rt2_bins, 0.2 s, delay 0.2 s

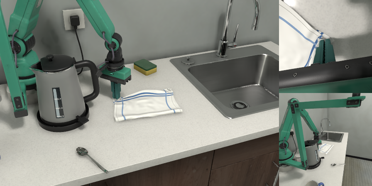R 310 -159 21, 0 0 -100, -64 77 0, 2. Camera 62 -1109 653, 29 79 -54, 94 -34 0

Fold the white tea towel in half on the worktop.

0 128 128 128 128 128 128 186
